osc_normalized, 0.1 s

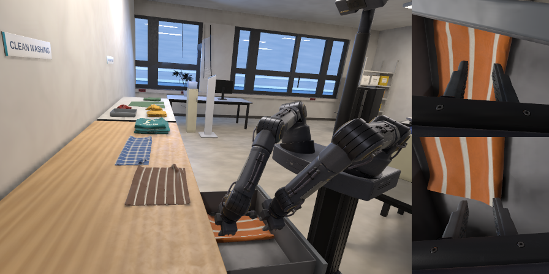R 548 -89 710, -13 -51 -85, 32 79 -52, 32. L 368 -23 714, -17 -50 -85, 30 80 -53, 32. Base. Camera 1058 524 1318, -53 -80 -28, -84 53 7

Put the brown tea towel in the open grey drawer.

[0.002, 0.001, 0.080, 0.049, -0.019, 0.000, 0.36, 0.006, 0.014, 0.077, 0.053, -0.023, 0.001, 0.37, 0.000, 0.000, 0.000]
